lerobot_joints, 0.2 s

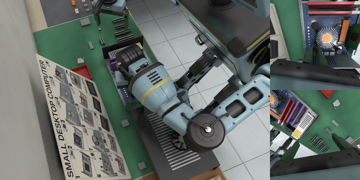R joints 150 64 -101 127 108 -94 18, 400 -278 957, 0 0 -100, 70 -71 0, 110. L joints 116 11 -81 98 85 -98 154, 461 -12 858, 0 0 -100, -93 37 0, 17. Torso joints 329. Base. Camera 668 400 1641, -24 -45 -86, -87 50 -2
{"right_j1.pos": 149.8, "right_j2.pos": 63.7, "right_j3.pos": -101.1, "right_j4.pos": 126.9, "right_j5.pos": 107.8, "right_j6.pos": -93.5, "right_j7.pos": 17.9, "right_grip.pos": 100, "left_j1.pos": 115.6, "left_j2.pos": 11.5, "left_j3.pos": -81.5, "left_j4.pos": 97.6, "left_j5.pos": 84.7, "left_j6.pos": -97.9, "left_j7.pos": 153.7, "left_grip.pos": 15, "t1.pos": 328.7, "forward.pos": 0.0, "left.pos": 0.0, "turn_left.pos": 0.0}

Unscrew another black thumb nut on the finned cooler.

{"right_j1.pos": 149.7, "right_j2.pos": 63.7, "right_j3.pos": -101.2, "right_j4.pos": 126.9, "right_j5.pos": 107.7, "right_j6.pos": -93.5, "right_j7.pos": 17.9, "right_grip.pos": 100, "left_j1.pos": 115.9, "left_j2.pos": 11.5, "left_j3.pos": -82.0, "left_j4.pos": 97.5, "left_j5.pos": 84.8, "left_j6.pos": -97.4, "left_j7.pos": 155.8, "left_grip.pos": 12, "t1.pos": 328.9, "forward.pos": 0.0, "left.pos": 0.1, "turn_left.pos": 0.0}
